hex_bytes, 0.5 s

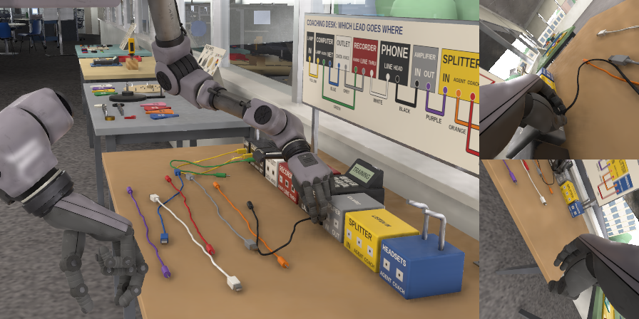R -170 362 681, 13 93 -34, 84 8 53, 29, tips 15 25 124, 22 69 125, 5 69 126, -11 40 67, -27 38 59. L 163 449 1215, 25 96 -16, -25 22 94, 6, tips 14 -36 124, 21 -57 126, 5 -58 125, -11 -40 62, -27 -37 56. Base. Camera 1291, 0 26 97, 100 0 0

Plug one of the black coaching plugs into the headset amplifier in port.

800800800800800800B308008008008008008008008008008008008008008008007BD80E806816819860FFF8008008008008008008008008007FF7F37D17FF7F97DE800800800
